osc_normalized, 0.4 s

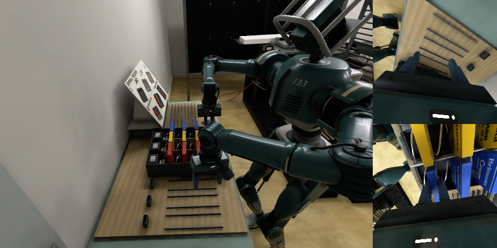R 373 -172 119, 0 0 -100, 98 -21 0, 17. L 497 186 148, 3 -6 -100, 100 4 3, 72. Base. Camera 640 605 678, -16 -82 -55, -97 22 -5

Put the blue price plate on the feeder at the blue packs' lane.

[0.000, 0.000, 0.010, 0.000, 0.000, 0.000, 0.50, 0.000, 0.000, 0.000, 0.000, 0.000, 0.000, -0.31, 0.000, 0.000, 0.000]
